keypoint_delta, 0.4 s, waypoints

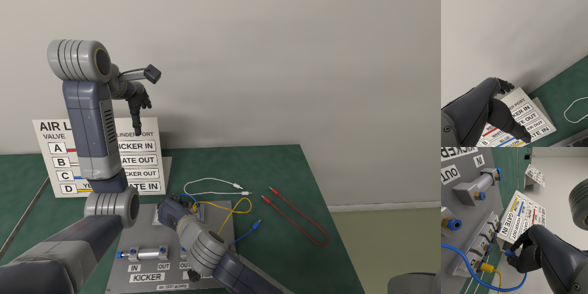R -128 576 288, 6 58 81, -99 -4 11, 1, tips 16 35 124, 16 58 126, 7 44 68, -10 42 60, -21 40 55. L -218 352 437, 0 100 0, 5 0 -100, 96, tips 15 12 123, 21 -106 124, 4 -106 125, -13 -107 122, -28 -104 102. Base. Camera 695, 0 74 68, 100 0 0

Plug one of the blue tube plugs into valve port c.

R501522499494497503503498501t500505499i501496499m500500500r500500500l501500500 L501500500499500500499500500 B500500500
